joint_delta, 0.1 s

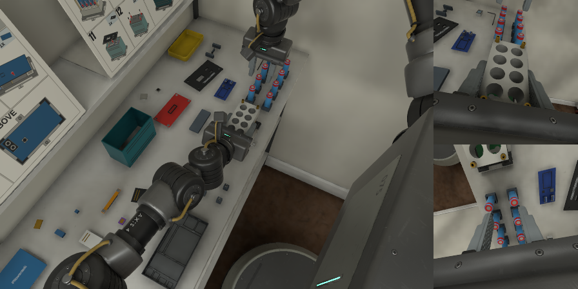R joints 123 49 -122 120 -75 15 -120, 453 -351 983, 1 -1 -100, 99 13 1, 40. L joints 69 7 -95 103 -14 -19 -106, 429 -220 927, 11 -92 -37, -99 -12 0, 58. Torso joints 699. Base. Camera 239 205 1585, 27 -43 -86, -83 -56 2

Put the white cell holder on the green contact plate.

L494500497495505503492489 B500500500
